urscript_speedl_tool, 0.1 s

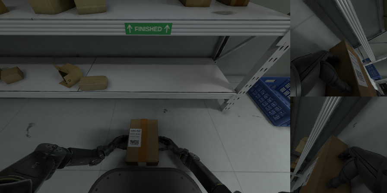R 93 742 256, -100 1 5, 5 31 95, 74, tips 13 -4 104, 17 83 106, 4 82 105, -10 84 102, -23 82 89. L -116 739 261, 100 1 -2, -2 -30 -95, 76, tips 13 6 104, 18 -83 105, 3 -81 105, -11 -83 102, -23 -82 89. Base. Head 0 49. Camera 809, 0 75 66, 100 0 0

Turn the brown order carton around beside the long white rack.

speedl(in_tool([0.009, -0.003, 0.000, 0.00, 0.00, 0.00]), a=5) # right
rq_move(15) # right
set_thumb([0.000, 0.000, 0.000]) # right
set_index([0.000, 0.000, 0.000]) # right
set_middle([0.000, 0.000, 0.000]) # right
set_ring([0.000, 0.000, 0.000]) # right
set_little([0.000, 0.000, 0.000]) # right
speedl(in_tool([0.019, 0.007, 0.004, 0.00, 0.00, 0.00]), a=5) # left
rq_move(29) # left
set_thumb([0.001, -0.019, 0.005]) # left
set_index([0.000, 0.000, 0.000]) # left
set_middle([0.000, 0.000, 0.000]) # left
set_ring([0.000, 0.000, 0.000]) # left
set_little([0.000, 0.000, 0.000]) # left
set_base([0.000, 0.000, 0.00])
set_head([0.00, 0.00])
